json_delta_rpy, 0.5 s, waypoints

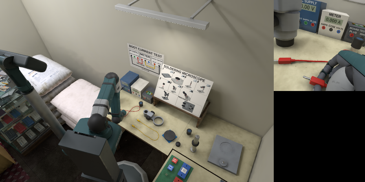R 444 79 817, 21 43 -88, 90 -44 0, 3, tips 17 31 106, 19 55 107, 7 44 67. Base. Camera -416 -466 2156, 64 26 -72, 28 -96 -9

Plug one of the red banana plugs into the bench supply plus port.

{"arm": {"position": {"x": 2.8, "y": 1.1, "z": 17.3}, "rotation": {"roll": -0.7, "pitch": 0.5, "yaw": 0.6}, "grip": 0.01, "thumb": {"thumb_x": 1.6, "thumb_y": 3.2, "thumb_z": -0.3}, "index": {"index_x": 1.4, "index_y": -5.1, "index_z": -1.8}, "middle": {"middle_x": 0.0, "middle_y": 0.3, "middle_z": -1.0}}, "base": {"forward": -0.8, "left": 0.0, "turn_left": 0.0}}
